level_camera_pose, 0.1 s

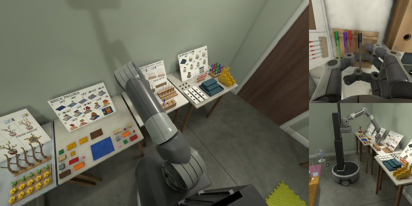R -99 884 669, -5 99 9, 52 11 -85, 12, tips 0 -17 176, 30 20 178, 0 18 178, -30 -25 119. Base. Head -20 52. Camera 1716, 0 79 62, 100 0 0
R475721417495599509552511415012t500500500i500500500m500500500r500500500 B500500500 E500500

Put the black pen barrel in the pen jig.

R474722418497600505554506416012r500500501
